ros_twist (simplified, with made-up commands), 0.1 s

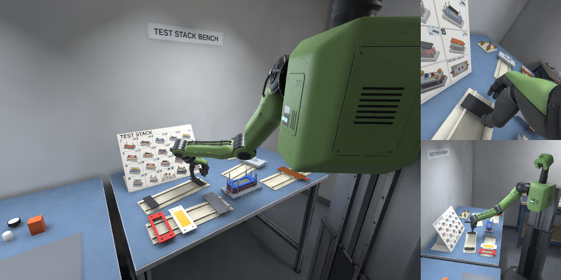R 363 -515 54, -3 -3 -100, -72 -70 4, 46, tips 15 16 124, 24 78 126, 6 78 125, -10 40 67. Base. Camera 269 370 559, 4 -95 -32, -100 -4 1

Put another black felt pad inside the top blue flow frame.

twist: {linear: {x: 0.002, y: 0.003, z: -0.022}, angular: {x: 0.00, y: 0.00, z: 0.00}}
gripper: {position: 0.046}
thumb: {thumb_x: 0.000, thumb_y: 0.000, thumb_z: 0.000}
index: {index_x: 0.000, index_y: 0.000, index_z: 0.000}
middle: {middle_x: 0.000, middle_y: 0.000, middle_z: 0.000}
ring: {ring_x: 0.000, ring_y: 0.000, ring_z: 0.000}
cmd_vel: {linear: {x: 0.000, y: 0.000}, angular: {z: 0.00}}
